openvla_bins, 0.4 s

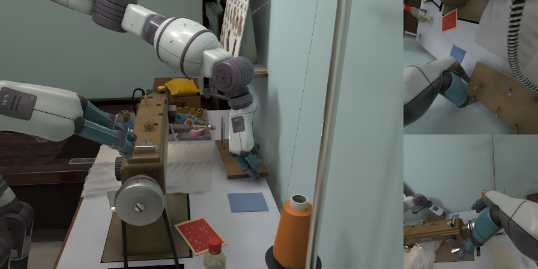R -183 4 586, 16 35 92, 98 7 -19, 119, tips 21 -14 152, 30 130 154, 6 130 155. L 150 72 1060, 49 59 65, 18 -79 58, 20, tips 21 -38 153, 20 -101 157, 8 -54 93. Base. Camera 547, -2 -91 -41

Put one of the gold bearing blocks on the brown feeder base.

128 128 128 128 128 128 255 128 128 128 128 128 128 128 128 128 129 125 132 128 128 128 0 128 128 128 130 140 123 128 128 128 128 128 128
